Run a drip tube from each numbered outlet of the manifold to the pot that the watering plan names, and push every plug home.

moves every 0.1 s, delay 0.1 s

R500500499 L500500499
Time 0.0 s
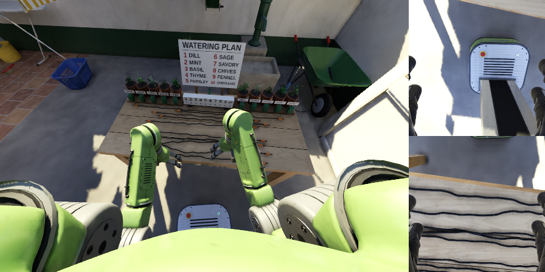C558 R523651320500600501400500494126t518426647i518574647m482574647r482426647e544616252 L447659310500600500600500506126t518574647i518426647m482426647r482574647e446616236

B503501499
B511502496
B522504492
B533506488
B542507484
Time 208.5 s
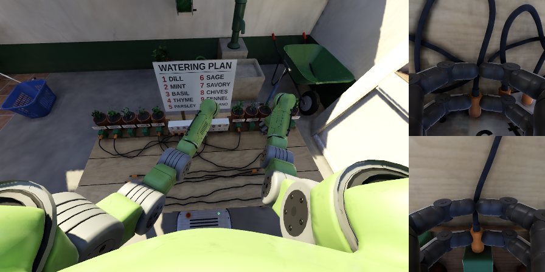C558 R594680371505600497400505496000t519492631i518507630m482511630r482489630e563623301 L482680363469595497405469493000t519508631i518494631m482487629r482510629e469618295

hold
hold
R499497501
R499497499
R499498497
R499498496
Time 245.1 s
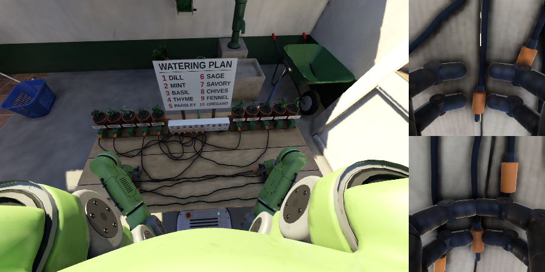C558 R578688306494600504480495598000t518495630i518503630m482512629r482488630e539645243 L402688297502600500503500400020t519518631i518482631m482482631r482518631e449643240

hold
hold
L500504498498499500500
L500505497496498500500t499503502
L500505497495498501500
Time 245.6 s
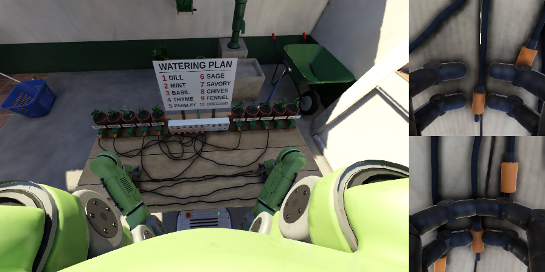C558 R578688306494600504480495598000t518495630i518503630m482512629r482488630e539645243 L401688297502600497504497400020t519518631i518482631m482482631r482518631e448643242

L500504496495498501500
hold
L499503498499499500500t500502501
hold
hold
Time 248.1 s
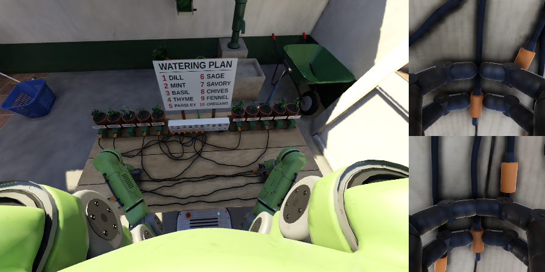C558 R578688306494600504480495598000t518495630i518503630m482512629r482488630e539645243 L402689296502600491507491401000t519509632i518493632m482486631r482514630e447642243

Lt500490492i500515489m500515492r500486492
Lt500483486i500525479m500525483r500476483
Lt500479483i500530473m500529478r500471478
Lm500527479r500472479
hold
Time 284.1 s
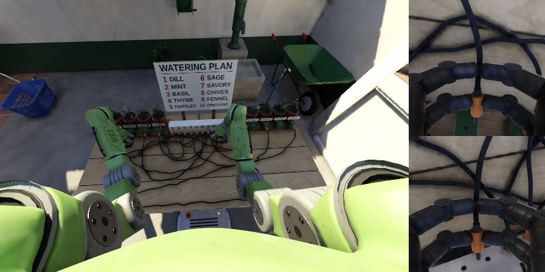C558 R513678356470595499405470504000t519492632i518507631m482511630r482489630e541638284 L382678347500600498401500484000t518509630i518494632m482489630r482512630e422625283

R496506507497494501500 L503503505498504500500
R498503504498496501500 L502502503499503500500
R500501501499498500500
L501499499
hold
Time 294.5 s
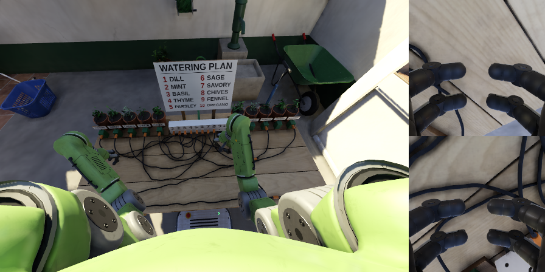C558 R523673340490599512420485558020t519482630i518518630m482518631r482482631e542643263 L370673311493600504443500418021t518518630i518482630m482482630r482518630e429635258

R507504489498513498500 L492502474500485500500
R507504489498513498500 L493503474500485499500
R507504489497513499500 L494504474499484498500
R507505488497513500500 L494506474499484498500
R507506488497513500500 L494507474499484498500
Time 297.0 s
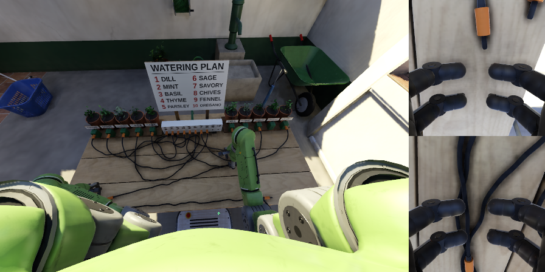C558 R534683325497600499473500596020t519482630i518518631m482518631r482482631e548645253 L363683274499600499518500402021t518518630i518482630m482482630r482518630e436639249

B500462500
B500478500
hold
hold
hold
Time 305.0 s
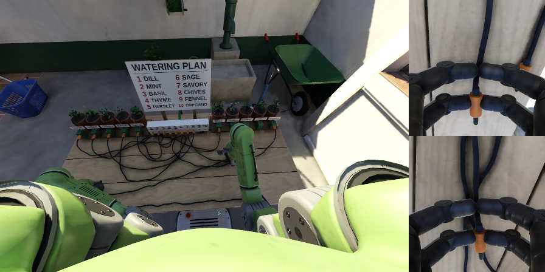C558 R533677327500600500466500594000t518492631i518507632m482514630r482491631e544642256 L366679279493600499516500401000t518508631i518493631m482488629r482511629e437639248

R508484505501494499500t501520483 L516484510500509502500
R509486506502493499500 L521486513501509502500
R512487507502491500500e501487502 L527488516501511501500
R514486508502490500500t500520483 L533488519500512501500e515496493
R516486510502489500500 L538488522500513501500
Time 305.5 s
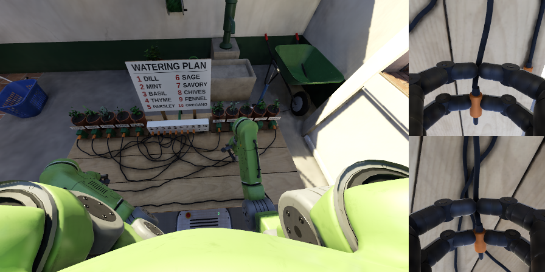C558 R537671329502600502455499589000t519492631i518507632m482514630r482491631e544638257 L375672285489599501500501400000t518508631i518493631m482488629r482511629e442638246

R516488511502488500500 L542490524501513501500
R516488512502487500500 L544490526501514501500
R514490512502487500500 L546492527500514501500
R511493511502488499500 L546494526500514501500
R508495511502488499500 L546497525500513500500
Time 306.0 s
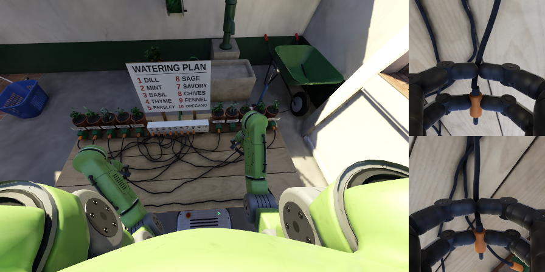C558 R544667336500600506437496578000t519493631i518507632m482514630r482491631e544634262 L395668298487599503476500403000t518508631i518493631m482488629r482511629e447639242

R505498510502488500500 L544499524500513500500
R503499510502488501500 L544500525500514500500
R501500509502488501500 L545501526500514501500
R501501509502488501500 L547501527499514501500
R501501509501488502500 L548501527498514501500
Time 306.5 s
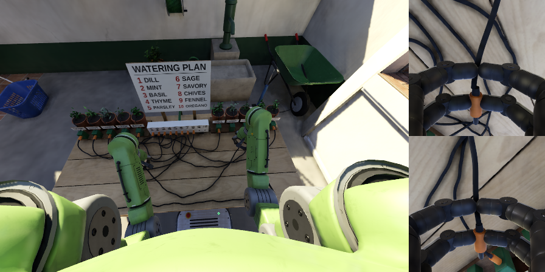C558 R547666342498600509421493560000t519493631i518507632m482514630r482491631e545634267 L421668313485599505452497413000t518508631i518493631m482488629r482511629e446638242

R502501508501488503500 L547501526497513501500
R502501508501488503500 L547501526497513501500
R501503508501489502500 L546501526497514501500
R500503509501489502500 L543502524497514501500
R500503509500489502500 L540502523497514501500
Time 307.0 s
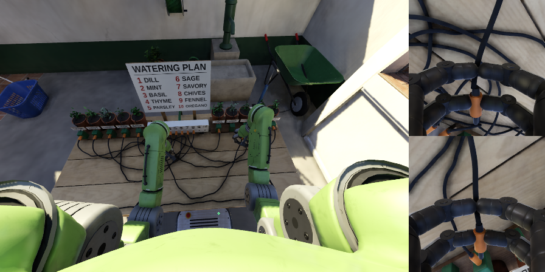C558 R547667346493599509411490544000t519493631i518507632m482514630r482491631e546634270 L442669325483598503434491425000t518508631i518493631m482488629r482511629e447636252

R500504508499489502500 L539502521496514501500
R498506507499489502500 L539501520496514502500
R497507507499489503500 L540502520496514502500
R496509507499489503500 L540503521495514501500
R495510508499489503500 L538505520494515501500
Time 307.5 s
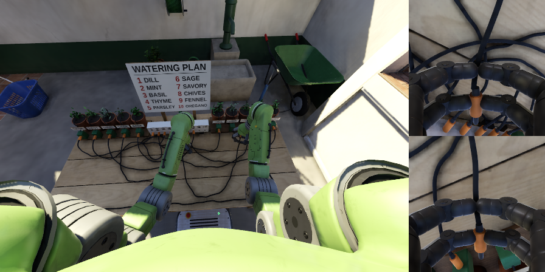C558 R546670351487599505404486524000t519493631i518507632m482514630r482491631e547633276 L465671337479598500417482447000t518508631i518493631m482488629r482511629e455632270

R494511507499489503500 L536506519495515502500
R494510507499490502500 L532506518495514502500i500530474
R495510506499491502500 L528506517495513501500
R495508506499493502500 L522506515495512501500
R496507505499494502500 L517507514496511501500
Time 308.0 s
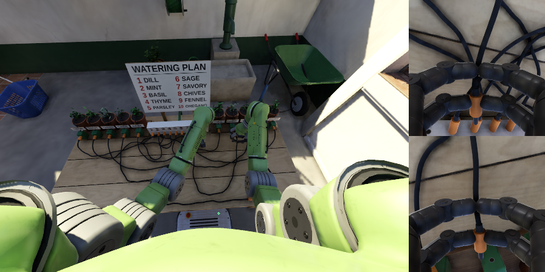C558 R543677355482598499402482507000t519493631i518507632m482514630r482491631e547632281 L482674347474597495408474471000t518508631i518493631m482488629r482511629e465628283

R497506506499495501500 L512507514496510501500
R498506506499496501500 L508508513496510501500
R498505505499497501500 L505508512497509500500
R498504505499497501500 L504508511497508500500
R498503503 L503506509498506500500
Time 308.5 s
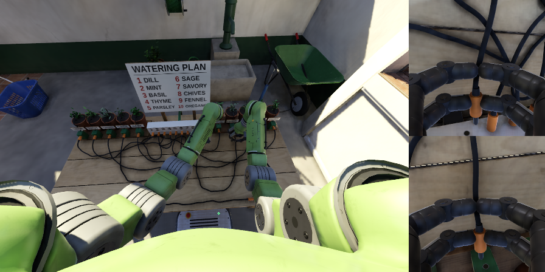C558 R542680358480598496402480500000t519493631i518507632m482514630r482491631e547631285 L487679353471595492405470489000t518508631i518493631m482488629r482511629e470624289

R499501502500498500500 L502504505499504500500
R499500500500499500500 L500501502500503500500
L499499500
hold
hold
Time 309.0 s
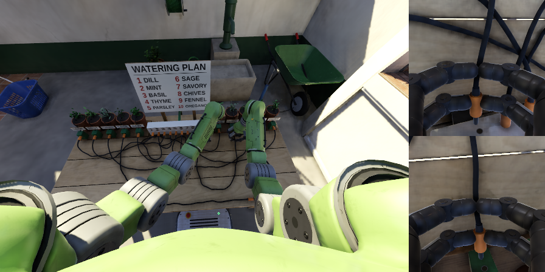C558 R542681359479598494402479498000t519493631i518507632m482514630r482491631e548631287 L488681356470595492405469496000t518508631i518493631m482488629r482511629e471622292

hold
hold
L498499499
R498498499
L498499499
hold
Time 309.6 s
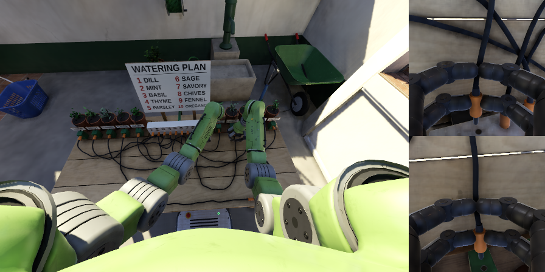C558 R542681359479598494402479498000t519493631i518507632m482514630r482491631e547631287 L488681356470595492405469496000t518508631i518493631m482488629r482511629e471623292

hold
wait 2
R499499501 L498500500
R499498502 L497500501500499500500
R499498503 L496499503
R499498503501500500500 L497499503
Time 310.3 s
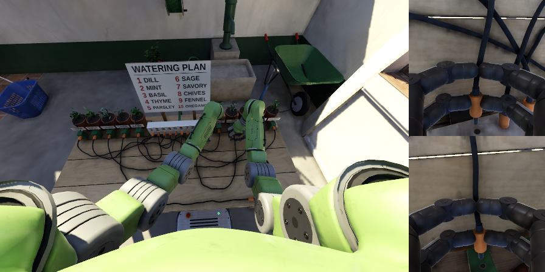C558 R541680360479598494402479498000t519493631i518507632m482514630r482491631e547630288 L487681357470595492405469495000t518508631i518493631m482488629r482511629e471622293

R499499504 L498499503501500500500
R499499504 L498499503
R499499504 L498498504
R499498504 L499499504
R498498504 L499499504
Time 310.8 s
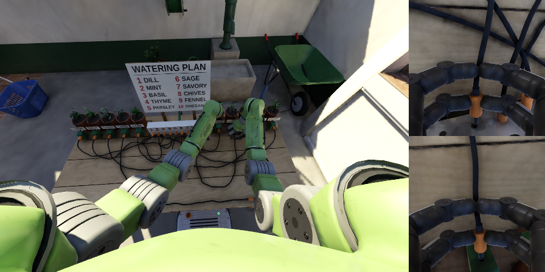C558 R541680363479598495402479498000t519493631i518507632m482514630r482491631e548630290 L486681359470595493405469495000t518508631i518493631m482488629r482511629e471621294

R498498505 L499499504
R500499499 L499500498
hold
hold
hold
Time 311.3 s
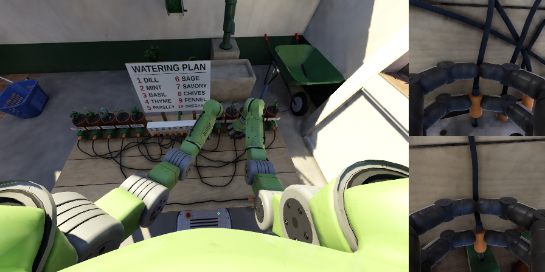C558 R541681363479598495402479498000t519493631i518507632m482514630r482491631e548629290 L487681360470595493405470495000t518508631i518493631m482488629r482511629e471621295

R499498499
R499498499
hold
hold
hold
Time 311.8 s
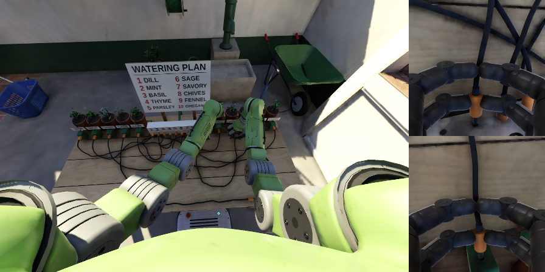C558 R541680363479598495402479498000t519493631i518507632m482514630r482491631e547629290 L487681360470595493405469495000t518508631i518493631m482488629r482511629e471621295

R499498498
R499497497 L500499498
L500499497
hold
R499499498
R499499499 L499499500
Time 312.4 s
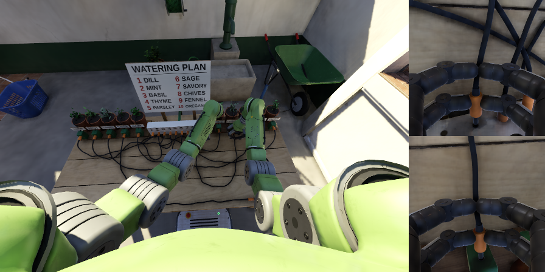C558 R541680362479598495402479498000t519493631i518507632m482514630r482491631e547629289 L487681359470595493405469495000t518508631i518493631m482488629r482511629e471621295

R499499500 L499499501
R499499501 L499499501
R499498502 L499499501
R499498502 L499499501
L499499501
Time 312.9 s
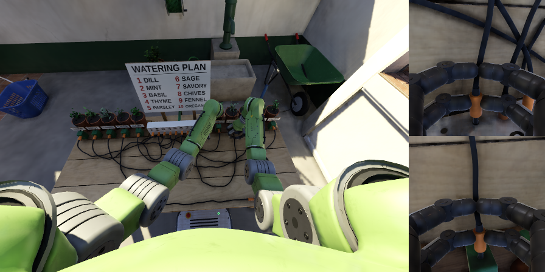C558 R541680363479598495402479498000t519493631i518507632m482514630r482491631e547629290 L487681360470595493405469495000t518508631i518493631m482488629r482511629e472621295

R499499501 L499499501
R499499502 L499499502
L499499502
R499498502 L499499503
R498498502
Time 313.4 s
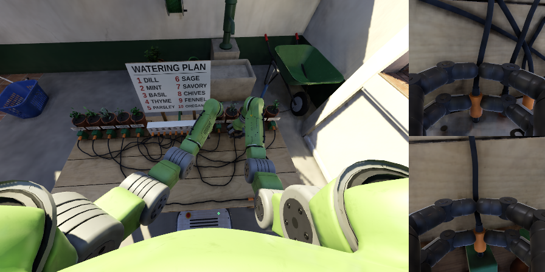C558 R541680364479598495402479498000t519493631i518507632m482514630r482491631e547629292 L487681362470595493405469495000t518508631i518493631m482488629r482511629e472620297

R498498502 L498499502
R499498502501499500500m500471478 L498500501
hold
hold
hold
hold
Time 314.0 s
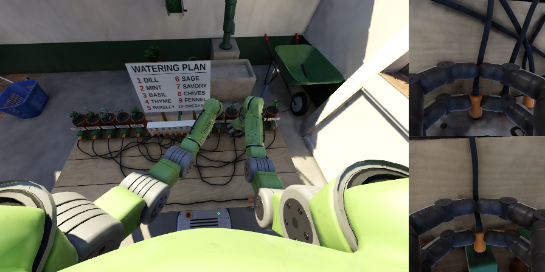C558 R541680365479598495402479497000t519493631i518507632m482514630r482491631e547629292 L487681362470595493405469495000t518508631i518493631m482488629r482511629e472619297

L499499501
L499499502
Ri500469472 L498499503
L498498504
L498498504
L498499505
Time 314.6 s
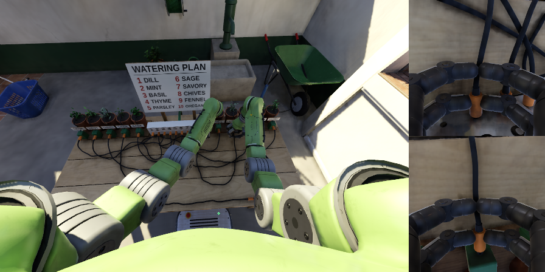C558 R541680365479598495402479497000t519493631i518507632m482514630r482491631e547629292 L487681363470595493405469495000t518508631i518493631m482488629r482511629e472619298

L498499505
Rr500531474 L498498505
Rm500471477 L498498506
L498498507
L498498506
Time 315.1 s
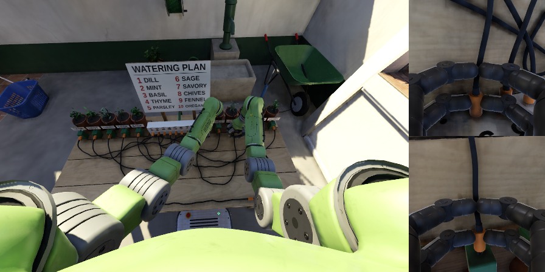C558 R541680365479598495402479497000t519493631i518507632m482514630r482491631e547628293 L487681365470595493405469495000t518508631i518493631m482488629r482511629e472618299

hold
L498498505
hold
L498498503
L498498500
L498499498
L498499497
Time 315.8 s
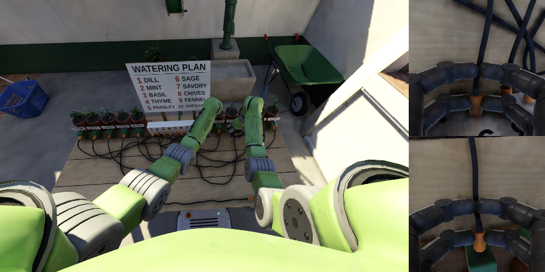C558 R541680365479598495402479497000t519493631i518507632m482514630r482491631e547628293 L486681364470595493405470495000t518508631i518493631m482488629r482511629e472618299

hold
hold
hold
hold
R499499501
R498499502
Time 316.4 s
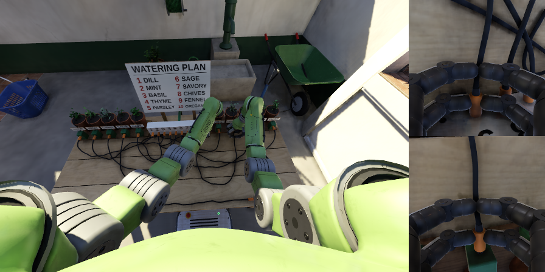C558 R541680365479598495402479497000t519493631i518507632m482514630r482491631e547628292 L486681363470595493405469495000t518508631i518493631m482488629r482511629e472618298

R499498503
R499498504
R499498504
R499498504
R499498505
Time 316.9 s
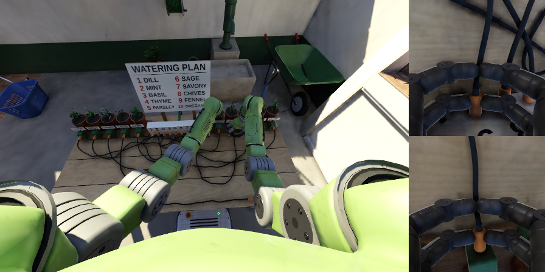C558 R540680366479598495402479497000t519493631i518507632m482514630r482491631e547628293 L486680364470595493405469495000t518508631i518493631m482488629r482511629e472618299

R499498505
R499498505
R499498505
R499497506 Lm500528479
Lr500473479
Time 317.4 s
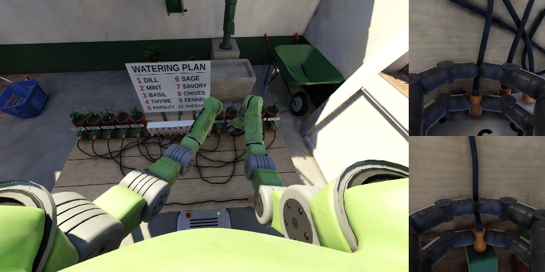C558 R540680367479598495402479497000t519493631i518507632m482514630r482491631e547628294 L486680364470595493405469495000t518508631i518493631m482488629r482510629e472618299

R499497506
R499497505
R499497502
R499497500
R499497498
R499497498
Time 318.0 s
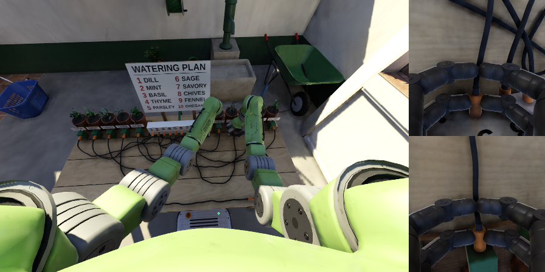C558 R540680367479598495402479497000t519493631i518507632m482514630r482491631e547628293 L486681364470595493405469495000t518508631i518493631m482488629r482510629e472618298

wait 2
Rt500518485i500472475m500473480r500528477 Lt500481485i500527477m500526482r500475482
Rt500508492i500485487m500484490r500515489 Lt500492492i500514489m500515492r500487492
Rt500494498i500504496m500499498r500498497 Lt500505498i500496498m500500499r500502500
Rt500490499i500511498m500504500r500491499 Lt500509499i500489499m500494501r500507501
Rt500488500i500513499m500505500r500490499 Lt500510500i500487500m500493501r500508501
